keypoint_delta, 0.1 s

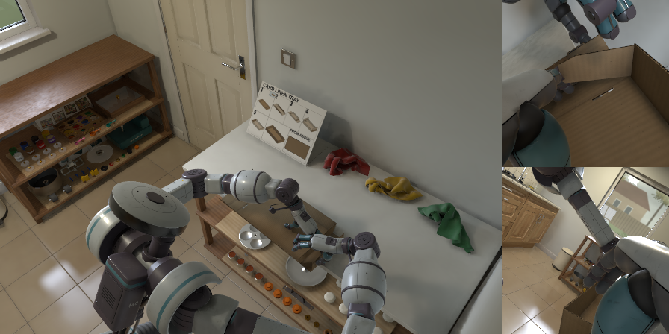R 143 1411 907, -46 87 19, -80 -49 34, 93, tips 21 2 153, 30 114 155, 6 115 155. L 148 1496 1033, 1 100 -2, -73 2 69, 119, tips 21 45 129, 31 -159 131, 5 -159 131. Base. Camera 2293, -4 71 71, 100 6 0

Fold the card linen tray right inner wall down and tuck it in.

R497502506496499503503502499t497503500i500500500m500500500 L500515496496494510491506506t500495503i504501502m498507505 B500500500
